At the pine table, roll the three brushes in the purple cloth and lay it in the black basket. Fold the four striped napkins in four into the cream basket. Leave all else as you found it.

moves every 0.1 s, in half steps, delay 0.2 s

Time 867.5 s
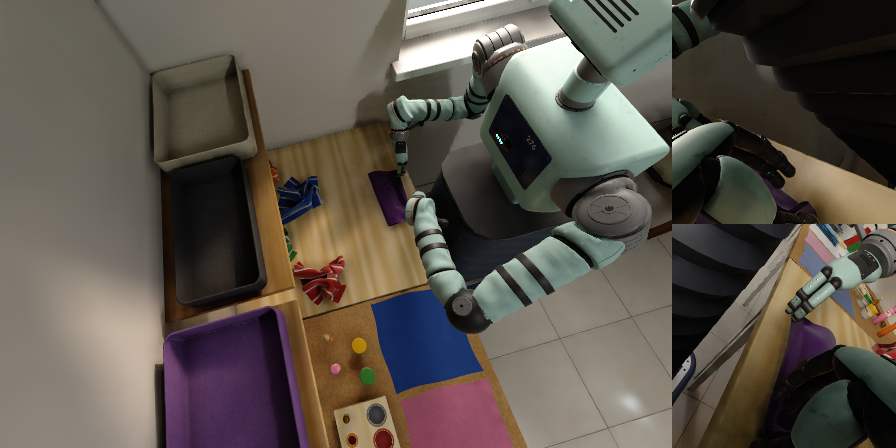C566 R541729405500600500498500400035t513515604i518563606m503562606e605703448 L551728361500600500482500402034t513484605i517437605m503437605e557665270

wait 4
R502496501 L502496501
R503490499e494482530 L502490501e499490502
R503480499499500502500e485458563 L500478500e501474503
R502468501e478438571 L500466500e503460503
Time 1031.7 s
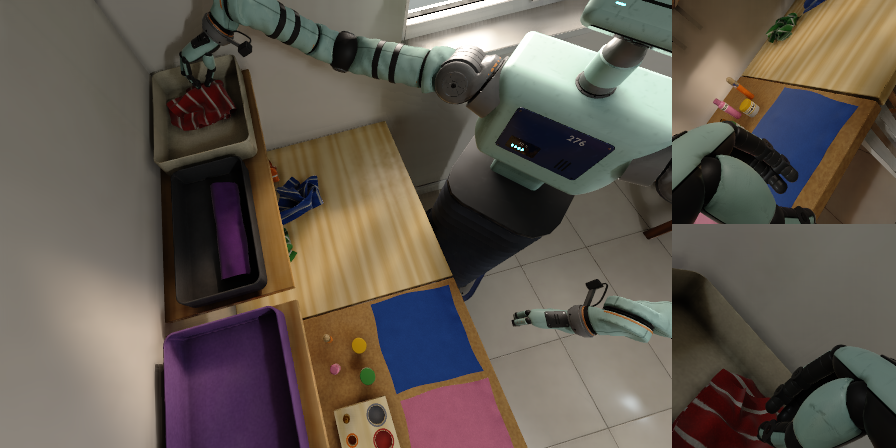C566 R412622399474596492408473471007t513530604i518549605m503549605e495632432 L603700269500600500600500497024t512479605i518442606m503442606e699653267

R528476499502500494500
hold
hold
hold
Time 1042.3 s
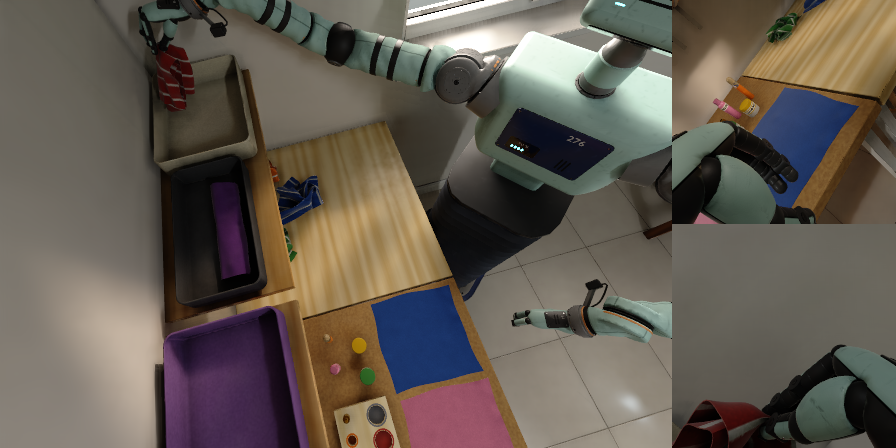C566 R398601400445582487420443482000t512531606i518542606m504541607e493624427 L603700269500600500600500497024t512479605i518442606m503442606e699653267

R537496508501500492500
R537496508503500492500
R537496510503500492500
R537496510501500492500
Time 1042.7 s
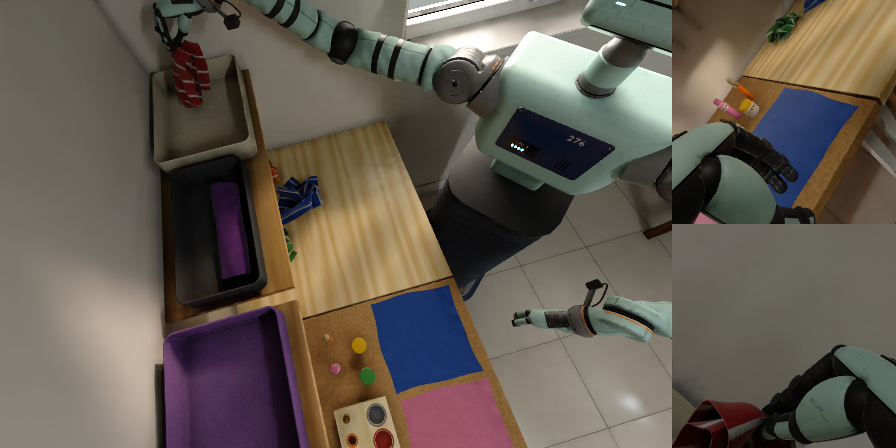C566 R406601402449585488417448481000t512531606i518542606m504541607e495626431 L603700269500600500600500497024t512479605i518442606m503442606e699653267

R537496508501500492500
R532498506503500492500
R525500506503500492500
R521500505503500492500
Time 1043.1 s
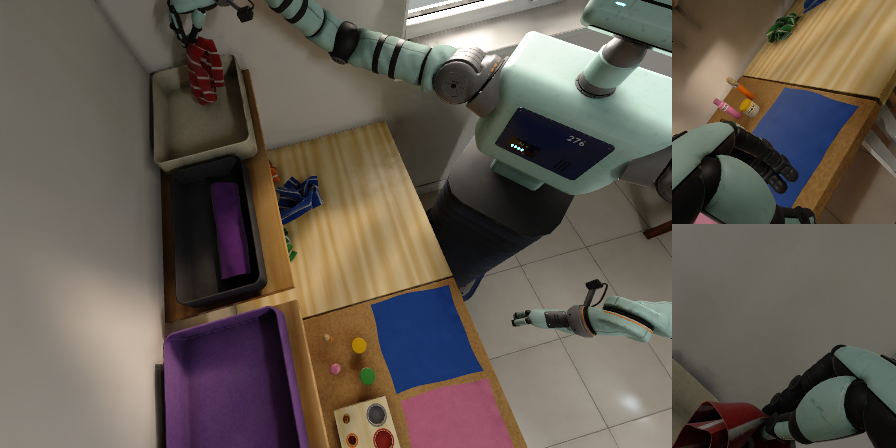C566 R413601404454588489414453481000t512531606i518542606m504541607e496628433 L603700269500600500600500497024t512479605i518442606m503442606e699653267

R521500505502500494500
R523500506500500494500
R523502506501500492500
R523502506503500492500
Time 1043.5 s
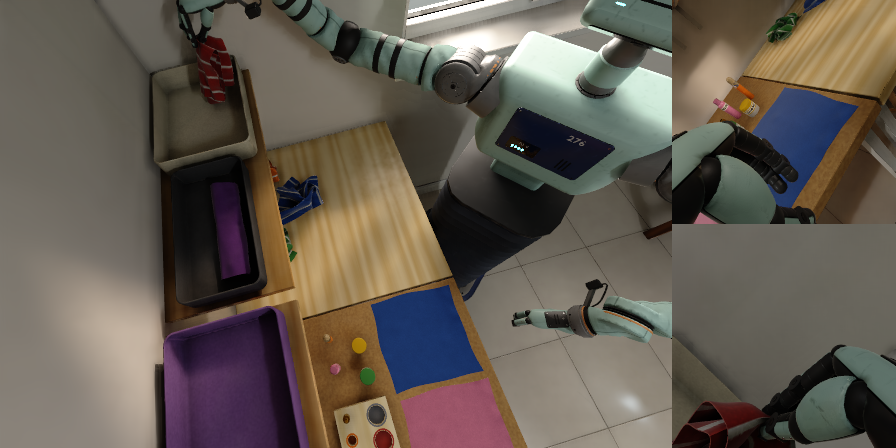C566 R418602405458590491412457480000t512531606i518542606m504541607e497628434 L603700269500600500600500497024t512479605i518442606m503442606e699653267

R523500506502500494500
hold
R506496502
R504496501501500498500
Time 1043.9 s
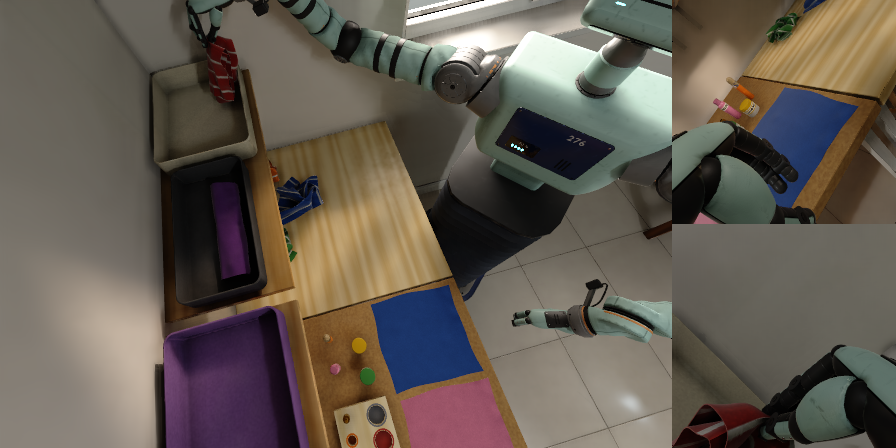C566 R422603406462592492410461480000t512531606i518542606m504541607e497629436 L603700269500600500600500497024t512479605i518442606m503442606e699653267

hold
hold
hold
hold
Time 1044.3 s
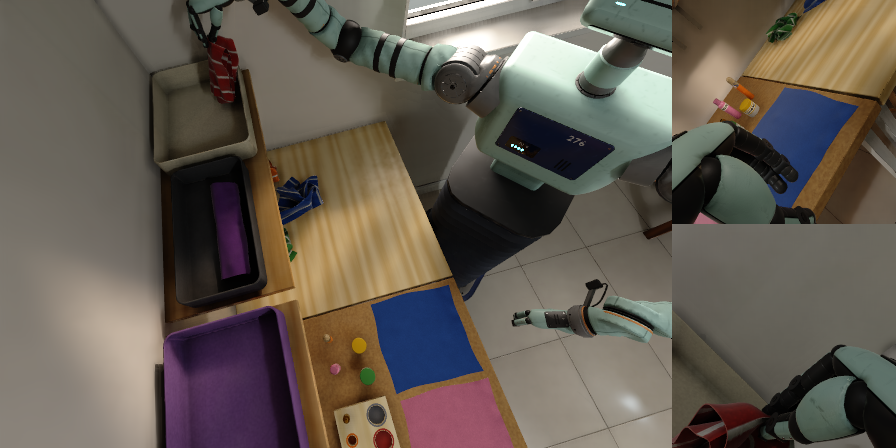C566 R422603406463593492410462480000t512531606i518542606m504541607e497629436 L603700269500600500600500497024t512479605i518442606m503442606e699653267

hold
hold
hold
hold
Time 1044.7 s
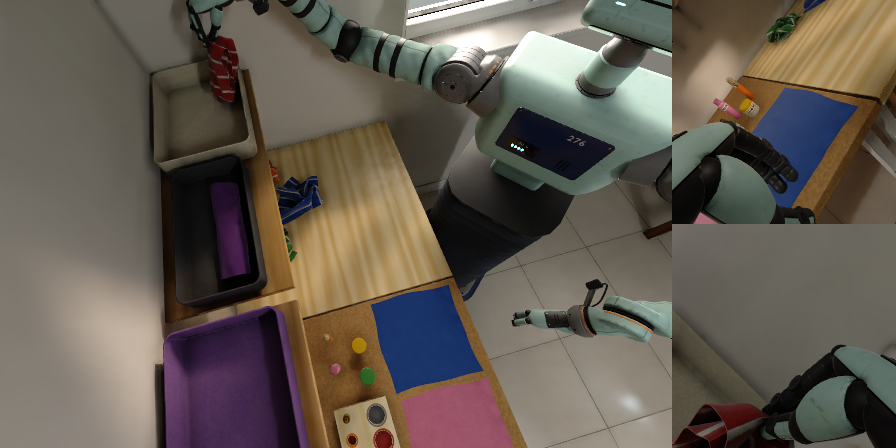C566 R422603406463593492410462480000t512531606i518542606m504541607e497629436 L603700269500600500600500497024t512479605i518442606m503442606e699653267

hold
hold
hold
hold
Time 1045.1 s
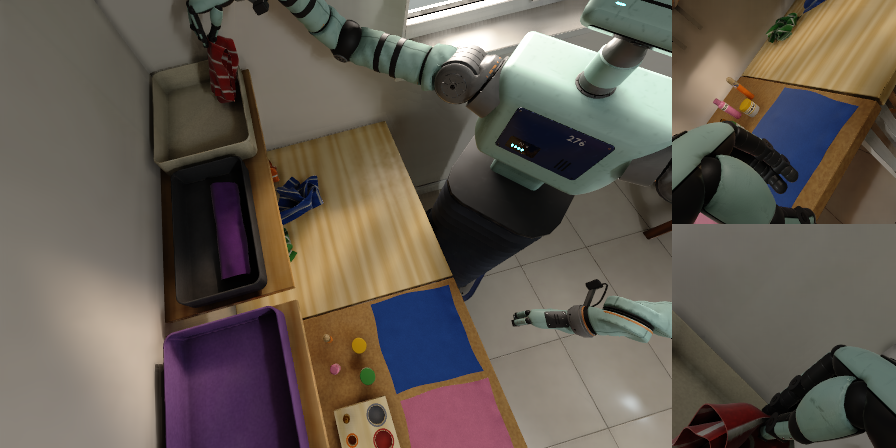C566 R422603406463593492410462480000t512531606i518542606m504541607e497629436 L603700269500600500600500497024t512479605i518442606m503442606e699653267

hold
R506500502501500498500
R509502503501500496500
R512502502500500494500
R512502502500500494500
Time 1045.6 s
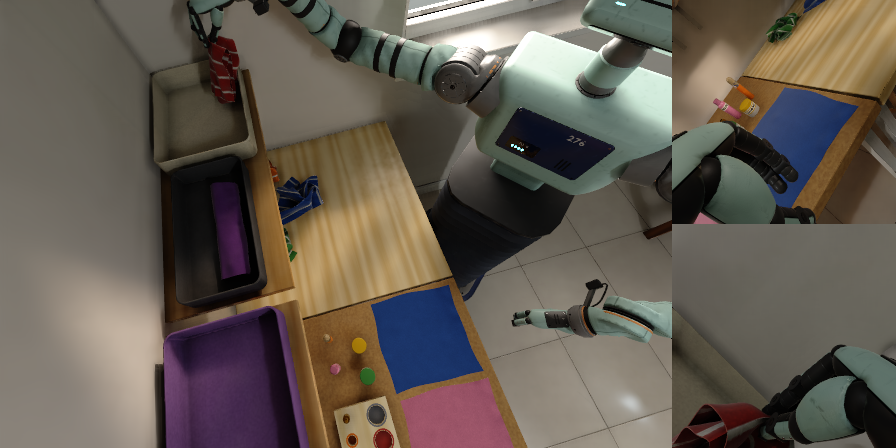C566 R423604407464593492409463480000t512531606i518542606m504541607e497629436 L603700269500600500600500497024t512479605i518442606m503442606e699653267

R512502502502500494500
R510504501502500494500
R504504501501500496500
R496506499
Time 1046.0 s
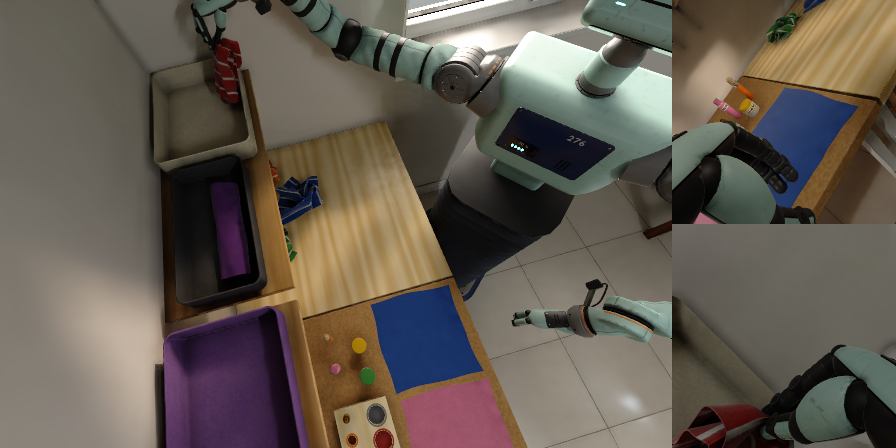C566 R425605407469595493408468479000t512531606i518542606m504541607e498628436 L603700269500600500600500497024t512479605i518442606m503442606e699653267

R492506497501500498500
R492506499
R492506499501500498500
R492506497
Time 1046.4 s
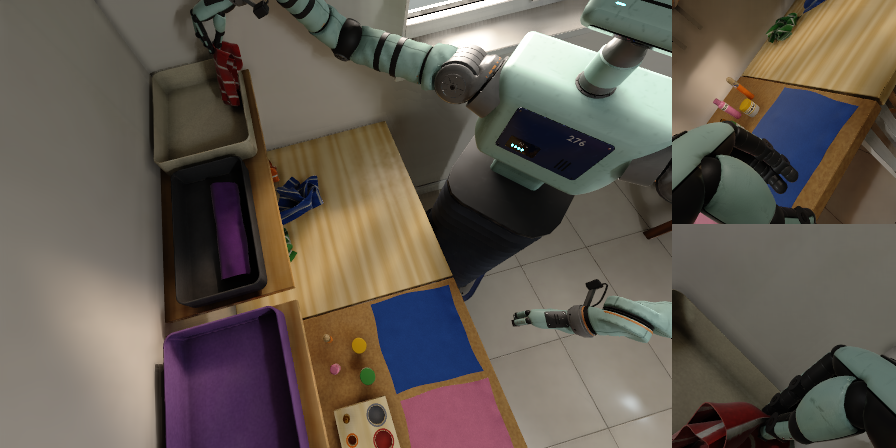C566 R423607407471595494407470479000t512531606i518542606m504541607e498628436 L603700269500600500600500497024t512479605i518442606m503442606e699653267

R492504497
R494506498500500500500
R494506498499500497500
R492506499
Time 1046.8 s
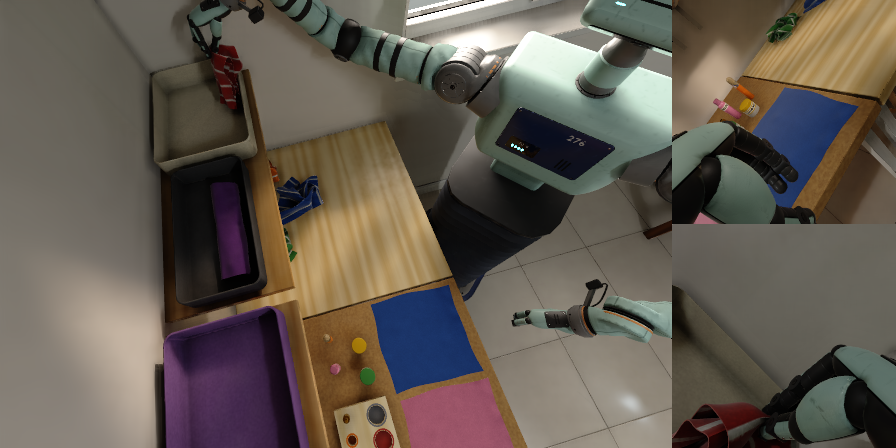C566 R421609406472596494407471479000t512531606i518542606m504541607e497628436 L603700269500600500600500497024t512479605i518442606m503442606e699653267

R490506499
R489506496
R486506497501500503500
R485508499
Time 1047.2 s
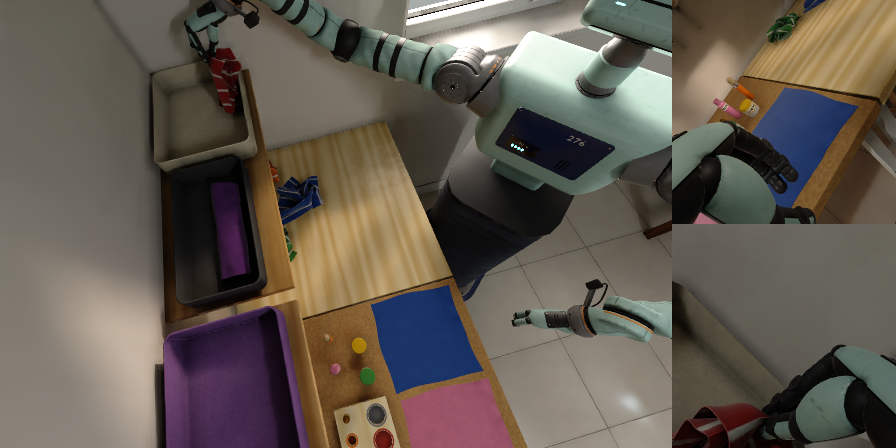C566 R418612405473596493406472479000t512531606i518542606m504541607e497628435 L603700269500600500600500497024t512479605i518442606m503442606e699653267

R486508497499500502500
R487508496
R487508496
R486508497499500502500
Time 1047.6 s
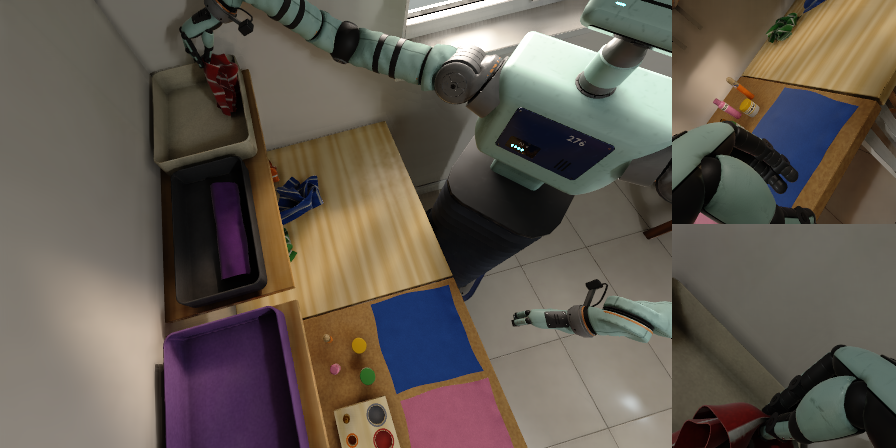C566 R414614405472596494407471479000t512531606i518542606m504541607e496628434 L603700269500600500600500497024t512479605i518442606m503442606e699653267

R486506497
R486508497
R486508497499500502500
R487506496
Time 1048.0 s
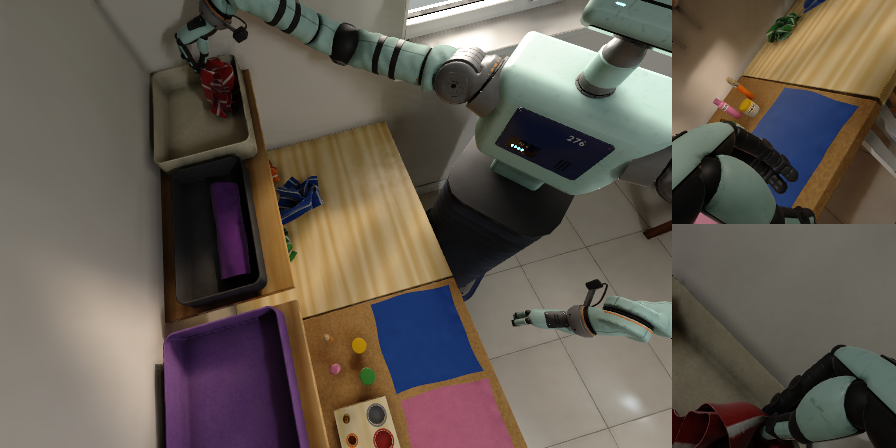C566 R411617404471596493407471479000t512531606i518542606m504541607e496628433 L603700269500600500600500497024t512479605i518442606m503442606e699653267

R489506496
R488508498
R486508497499500502500
R486506497
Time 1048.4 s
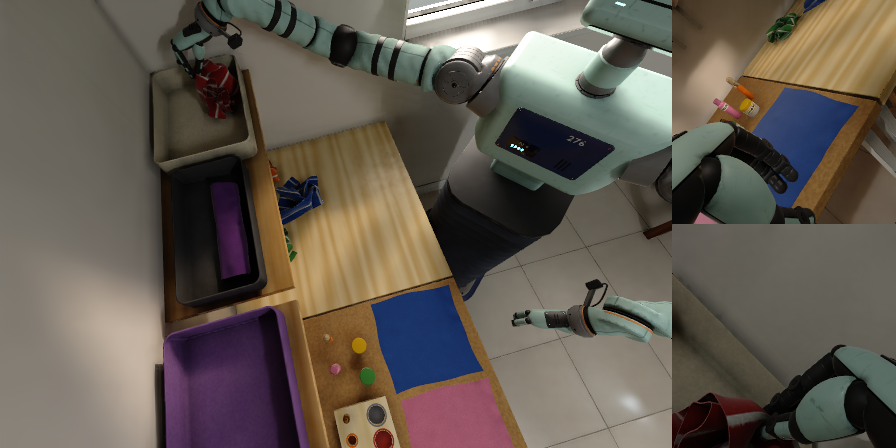C566 R407619403471595493407470479000t512531606i518542606m504541607e495628431 L603700269500600500600500497024t512479605i518442606m503442606e699653267

R486506497
R486506497499500502500
R489506496501500504500
R489506496500500506500
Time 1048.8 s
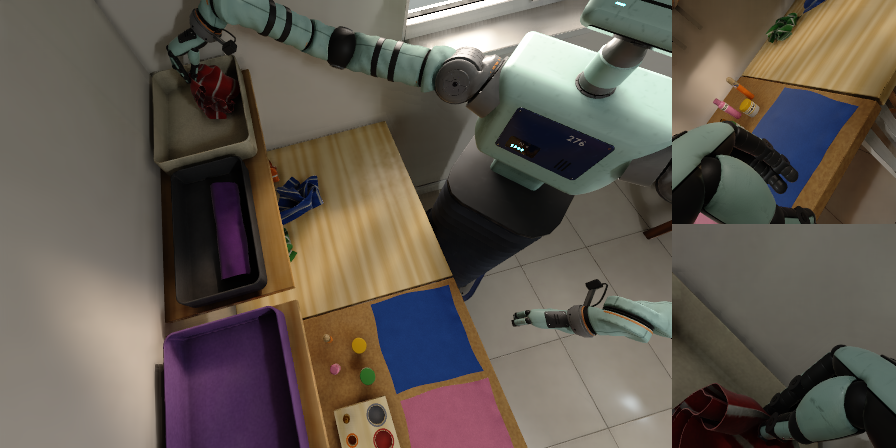C566 R403622402470595493407470479000t512531606i518542606m504541607e494628429 L603700269500600500600500497024t512479605i518442606m503442606e699653267

R489506496498500506500
R488506498498500506500
R488506498498500506500
R488506498
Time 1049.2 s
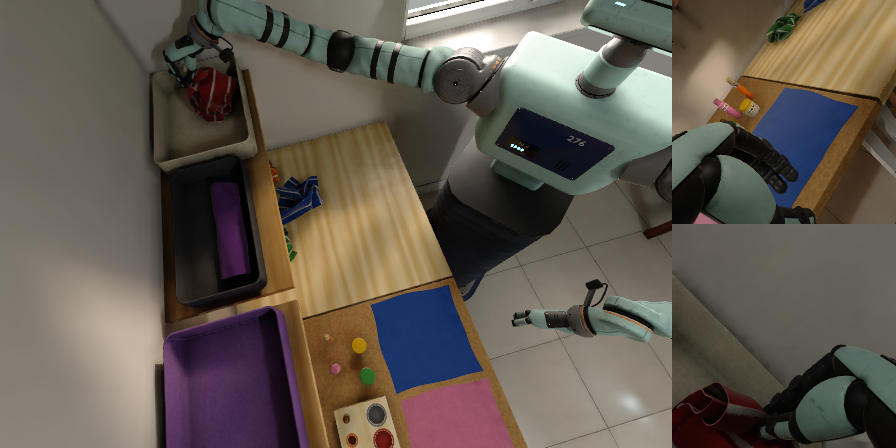C566 R399624401467594492408466479000t512531606i518542606m504541607e493629427 L603700269500600500600500497024t512479605i518442606m503442606e699653267

R489506496501500504500
R487506496500500506500
R488506498498500506500
R489506496498500506500
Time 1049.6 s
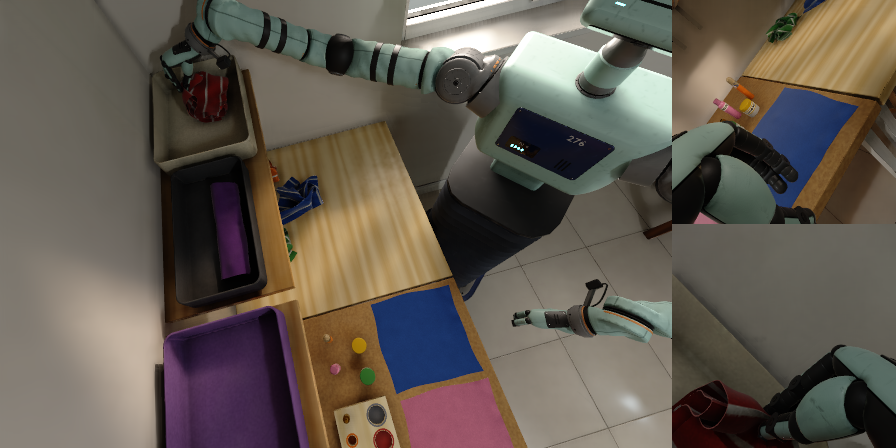C566 R396626400464593492409463480000t512531606i518542606m504541607e492630426 L603700269500600500600500497024t512479605i518442606m503442606e699653267

R488506498
R488506498499500504500
R489506496498500506500
R488506498500500506500
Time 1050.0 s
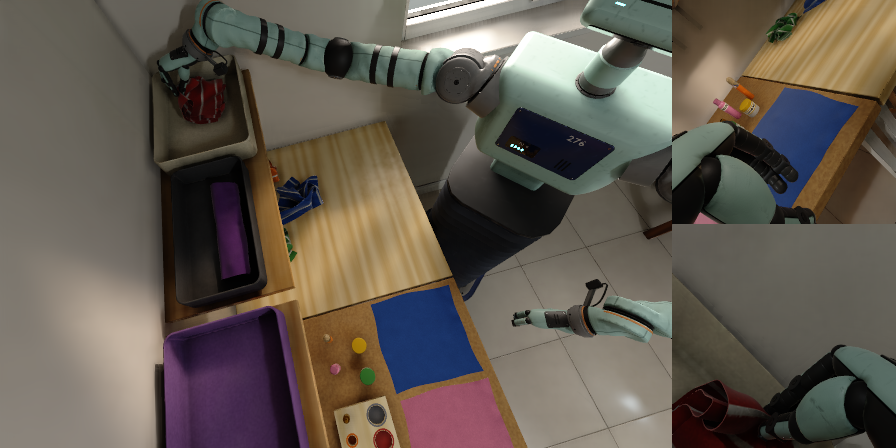C566 R392628400461592491411460480000t512531606i518542606m504541607e492631424 L603700269500600500600500497024t512479605i518442606m503442606e699653267

R488506498500500506500
R491506497498500506500
R496502499
hold
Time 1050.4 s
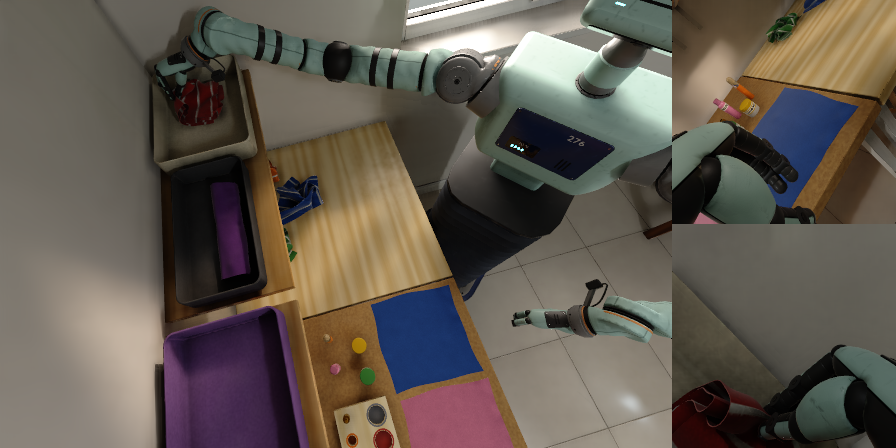C566 R389631399457590490412456480000t512531606i518542606m504541607e491632422 L603700269500600500600500497024t512479605i518442606m503442606e699653267

hold
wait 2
R500498500501502492500
R500500500503504486500
R501500498503504484500
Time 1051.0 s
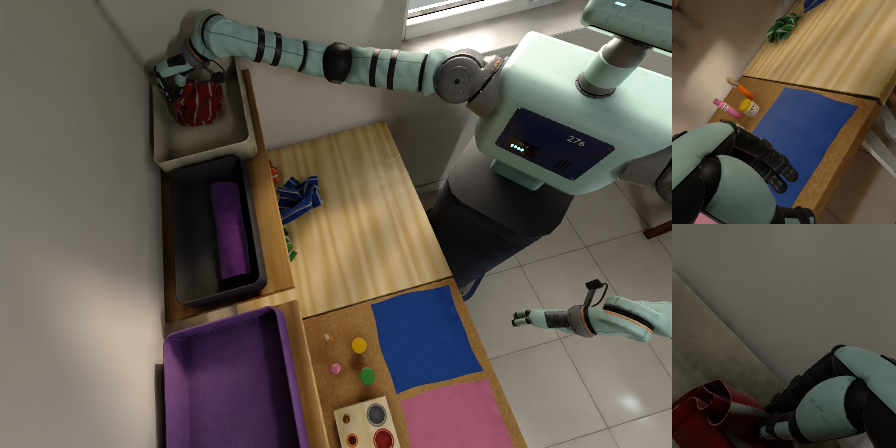C566 R388632399458590490412456480000t512531606i518542606m504541607e491633422 L603700269500600500600500497024t512479605i518442606m503442606e699653267

R501500498504504482500
R500498500503506484500
R500498500503506484500
R500500500503504484500
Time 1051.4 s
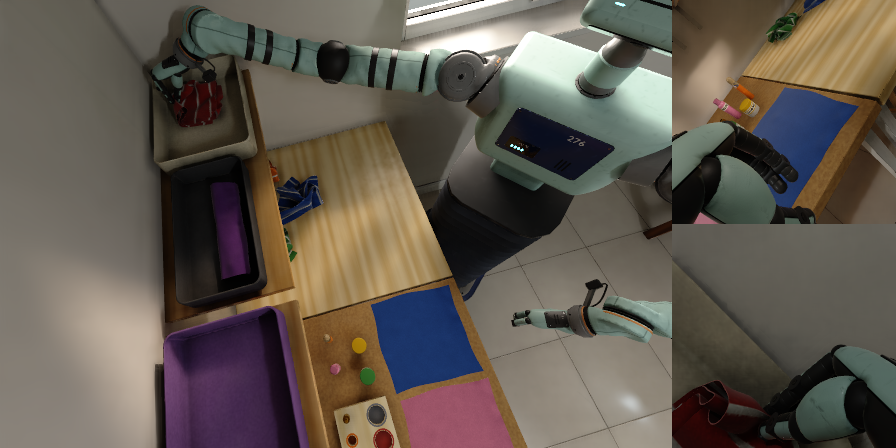C566 R388633398469595493407469483000t512531606i518542606m504541607e489627415 L603700269500600500600500497024t512479605i518442606m503442606e699653267

R503500499503504484500
hold
hold
hold
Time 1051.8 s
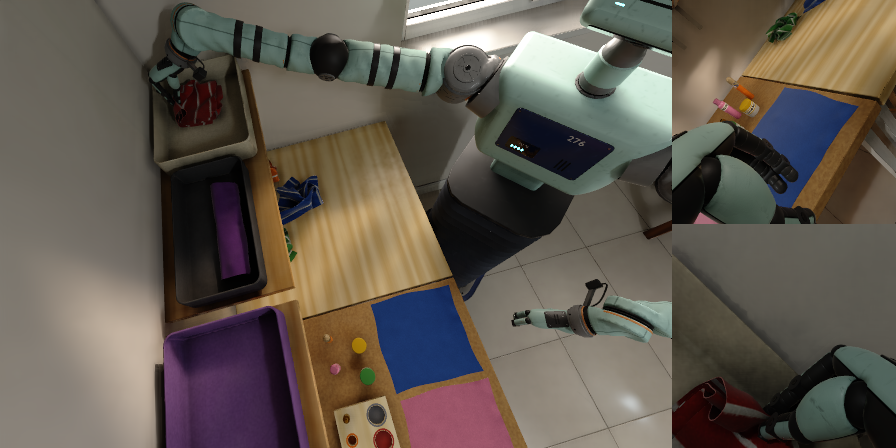C566 R387634398480598496403479485000t512532606i518543606m504541607e487616405 L603700269500600500600500497024t512479605i518442606m503442606e699653267

hold
hold
hold
hold
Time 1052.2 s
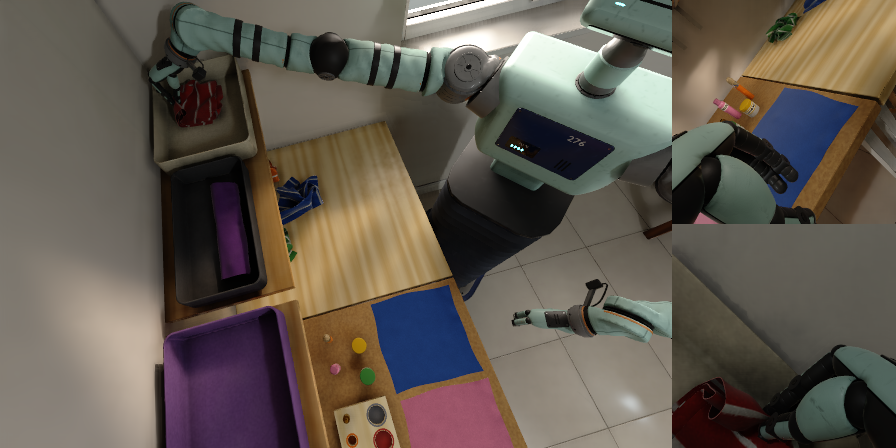C566 R387633399480598496403480485000t512532606i518543606m504541607e487614404 L603700269500600500600500497024t512479605i518442606m503442606e699653267

Rt501511496i499496498m500498497
R506496502t501500498i500506500m500507498
Rt500493499i500511501m500511500
R504496501500500500500t500491499i500512500m500511499
Ri500509499m500510500
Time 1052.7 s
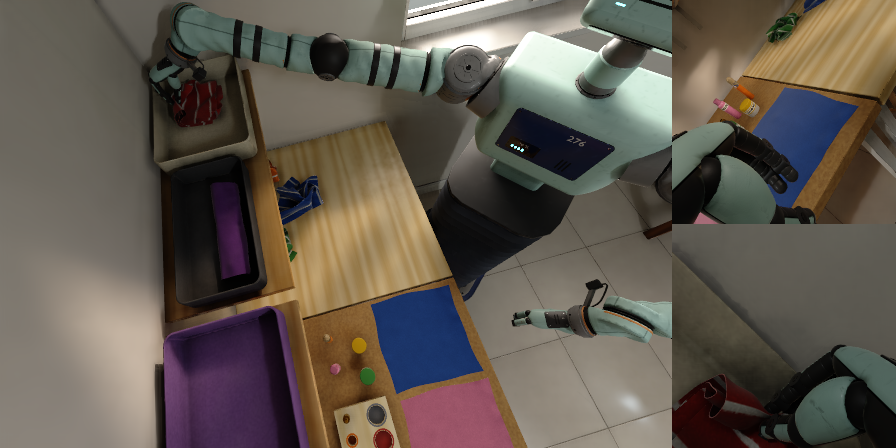C566 R388634399481598497403480485000t513532605i518545606m503544605e487615405 L603700269500600500600500497024t512479605i518442606m503442606e699653267

Ri500503499m500505499
Rt500499500
hold
hold
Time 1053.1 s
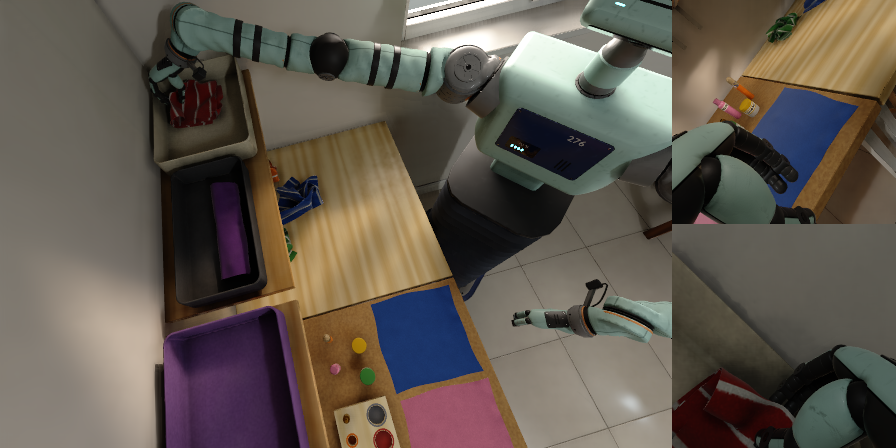C566 R388634399481598497403480485018t512524605i518555605m503555605e487615404 L603700269500600500600500497024t512479605i518442606m503442606e699653267

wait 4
R504486501499500504500
R504478499500500506500
R506476500499500508500
R508478503499500508500
R508478503497500508500
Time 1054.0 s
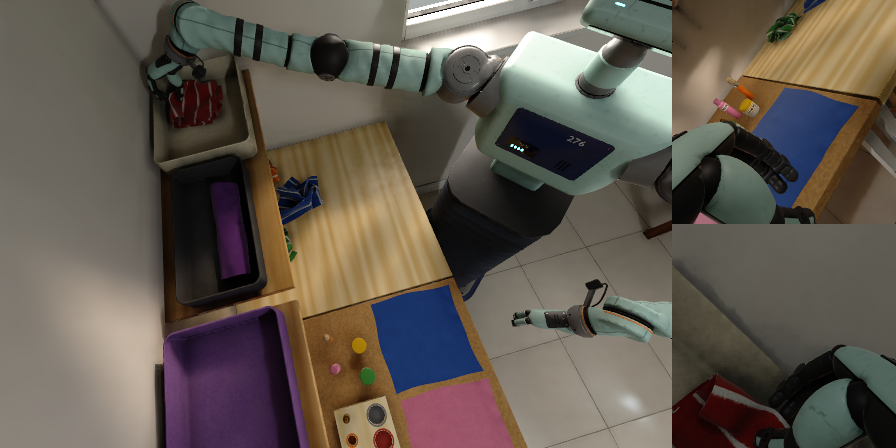C566 R388631398478597496404477485018t512524605i518555605m503555605e487616406 L603700269500600500600500497024t512479605i518442606m503442606e699653267

R506476500497500508500
R506476500499500508500
R507478498499500508500
R513474498497496508500
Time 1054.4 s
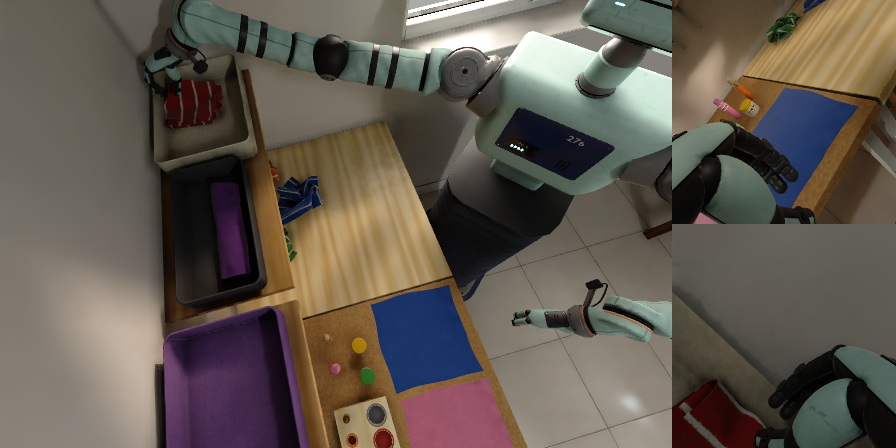C566 R388627399472596496405471486018t512524605i518555605m503555605e488620410 L603700269500600500600500497024t512479605i518442606m503442606e699653267

R519470500498494506500
R521468501498494506500
R523468499498494506500
R523468499498494506500
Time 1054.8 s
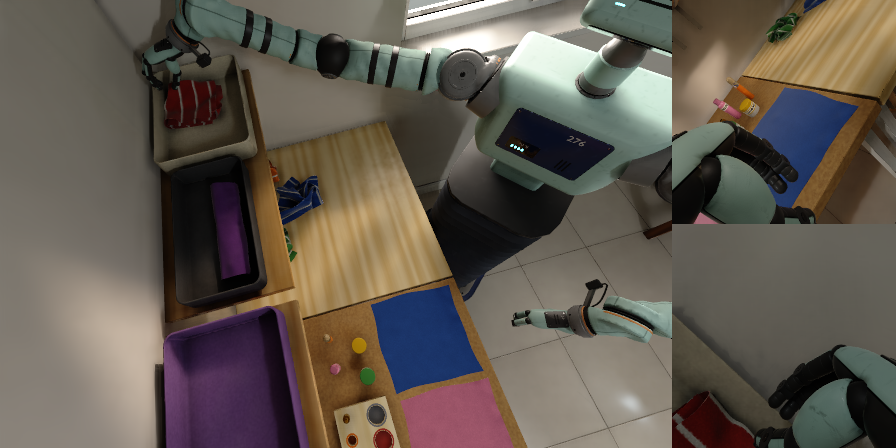C566 R390621398467594494407466483018t512524605i518555605m503555605e489622414 L603700269500600500600500497024t512479605i518442606m503442606e699653267

R523472499501494504500
R538480500501494498500
R554490502501494492500
R562494504501494490500
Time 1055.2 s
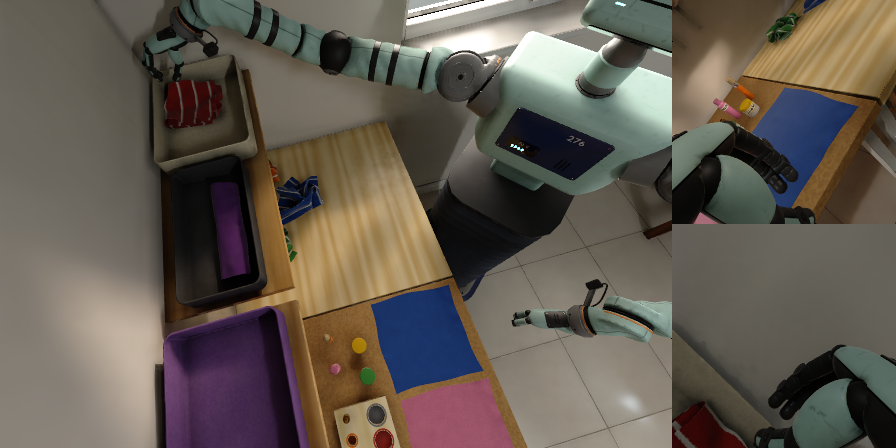C566 R394616398464593492409463480018t512524605i518555605m503555605e490623418 L603700269500600500600500497024t512479605i518442606m503442606e699653267

R564494505504494489500
R562494504504494487500
R563494502503494486500
R561494502502494488500
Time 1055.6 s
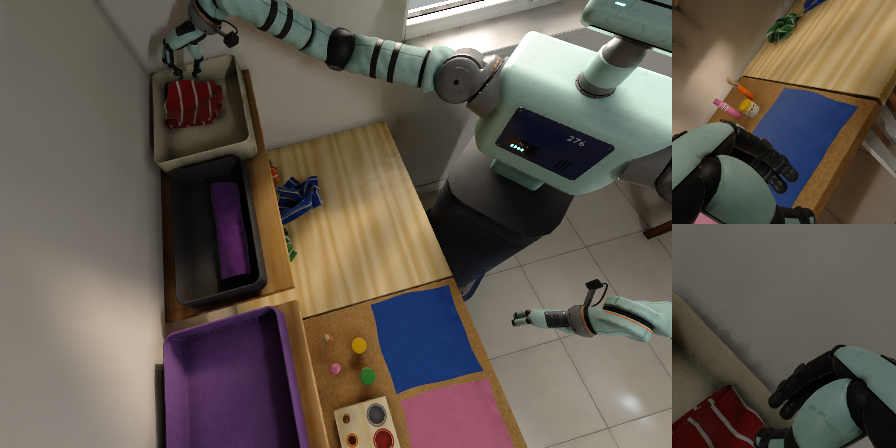C566 R408615398471595493408470475018t512524605i518555605m503555605e493627426 L603700269500600500600500497024t512479605i518442606m503442606e699653267

R556494502502494488500
R537494502
hold
R504498501501500498500
